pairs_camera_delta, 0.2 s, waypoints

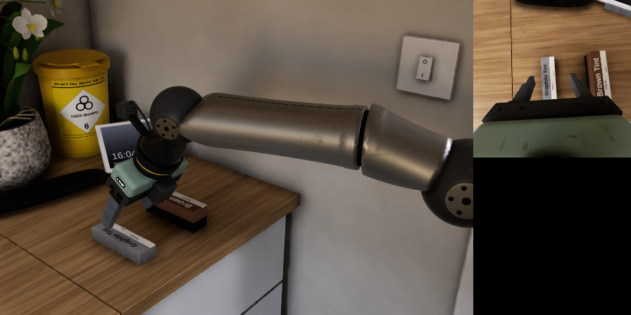R -172 83 860, -43 62 65, 62 -32 71, 71. Camera 498, 1 -91 -41

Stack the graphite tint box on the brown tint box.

position x=-6 y=+13 z=-4 rotation rx=+0.0 ry=+0.0 rz=+0.1
